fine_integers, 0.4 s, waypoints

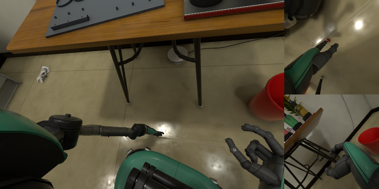R 376 -101 575, 53 84 -13, 84 -54 0, 42, tips 14 19 124, 24 75 125, 6 75 125, -10 40 66, -21 39 60. L 386 222 132, 83 5 -56, 48 44 76, 49, tips 69 -88 87, 34 -146 93, 5 -157 98, -23 -148 93, -49 -122 85. Base. Head 27 39. Camera 285 39 961, 27 35 -89, 39 -89 -23
37608,-10121,57521,-17391,-9526,-15192,4157,1449,1884,12417,2354,7543,12524,623,7539,12509,-972,4025,6601,-2135,3898,5951,38563,22218,13232,11614,19240,6830,4876,6850,-8785,8667,3429,-14609,9321,548,-15713,9764,-2324,-14788,9337,-4884,-12190,8453,0,0,0,4699,6791

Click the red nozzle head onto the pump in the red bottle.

37532,-10087,57491,-17392,-9525,-15191,4161,1459,1861,12418,2351,7578,12521,618,7491,12504,-900,4022,6608,-2133,3861,5898,39273,22091,10432,11567,19300,6827,4836,6861,-8811,8627,3452,-14651,9258,538,-15752,9702,-2245,-14795,9324,-4938,-12376,8087,-12,15,-6,4690,6791
